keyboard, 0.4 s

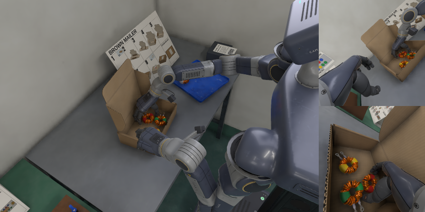R -107 900 714, 0 100 0, -90 0 -44, 73, tips 15 2 124, 24 90 125, 6 90 126, -10 40 62, -21 39 56. L -73 724 453, -25 94 23, 68 34 -64, 60, tips 15 -9 124, 24 -84 125, 6 -85 125, -10 -41 66, -21 -39 60. Base. Camera 922, -4 75 66, 100 6 0

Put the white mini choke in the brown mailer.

R> r7 x1 little 0 1 2 L> x1
